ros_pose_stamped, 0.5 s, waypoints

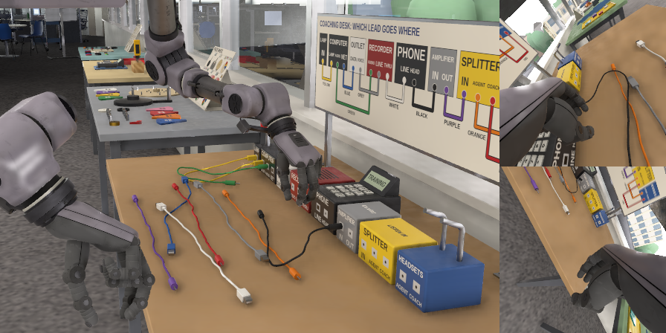R 498 -274 928, 32 -18 -93, 29 95 -8, 29, tips 15 25 124, 22 69 125, 5 69 126, -11 40 67, -27 38 59. L 320 344 887, 3 0 -100, -98 20 -3, 29, tips 15 -25 125, 22 -69 126, 5 -69 126, -11 -40 67, -27 -38 59. Base. Camera 1070 -681 1291, -63 73 -26, 76 65 0
right_pose: {position: {x: 0.4984, y: -0.2739, z: 0.9283}, orientation: {x: 0.138, y: 0.973, z: -0.067, w: 0.174}}
right_gripper: {position: 0.0292}
right_thumb: {thumb_x: 0.0154, thumb_y: 0.0246, thumb_z: 0.1244}
right_index: {index_x: 0.0224, index_y: 0.0687, index_z: 0.1255}
right_middle: {middle_x: 0.0050, middle_y: 0.0688, middle_z: 0.1255}
right_ring: {ring_x: -0.0113, ring_y: 0.0401, ring_z: 0.0665}
right_little: {little_x: -0.0271, little_y: 0.0380, little_z: 0.0591}
left_pose: {position: {x: 0.3200, y: 0.3441, z: 0.8871}, orientation: {x: -0.631, y: 0.776, z: -0.010, w: 0.008}}
left_gripper: {position: 0.0289}
left_thumb: {thumb_x: 0.0152, thumb_y: -0.0250, thumb_z: 0.1249}
left_index: {index_x: 0.0224, index_y: -0.0685, index_z: 0.1256}
left_middle: {middle_x: 0.0050, middle_y: -0.0692, middle_z: 0.1256}
left_ring: {ring_x: -0.0113, ring_y: -0.0404, ring_z: 0.0666}
left_little: {little_x: -0.0271, little_y: -0.0377, little_z: 0.0595}
base: {forward: 0.0000, left: 0.0000, turn_left: 0.000}

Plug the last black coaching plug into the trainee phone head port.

right_pose: {position: {x: 0.4983, y: -0.2740, z: 0.9282}, orientation: {x: 0.138, y: 0.973, z: -0.067, w: 0.175}}
right_gripper: {position: 0.0289}
right_thumb: {thumb_x: 0.0154, thumb_y: 0.0244, thumb_z: 0.1244}
right_index: {index_x: 0.0222, index_y: 0.0688, index_z: 0.1255}
right_ring: {ring_x: -0.0112, ring_y: 0.0401, ring_z: 0.0673}
right_little: {little_x: -0.0272, little_y: 0.0380, little_z: 0.0592}
left_pose: {position: {x: 0.2508, y: 0.3629, z: 0.8833}, orientation: {x: -0.817, y: 0.575, z: 0.025, w: -0.047}}
left_thumb: {thumb_x: 0.0153, thumb_y: -0.0249, thumb_z: 0.1249}
left_index: {index_x: 0.0219, index_y: -0.0680, index_z: 0.1258}
left_middle: {middle_x: 0.0050, middle_y: -0.0693, middle_z: 0.1256}
left_ring: {ring_x: -0.0112, ring_y: -0.0405, ring_z: 0.0666}
left_little: {little_x: -0.0272, little_y: -0.0377, little_z: 0.0591}
base: {forward: 0.0001, left: 0.0002, turn_left: 0.000}
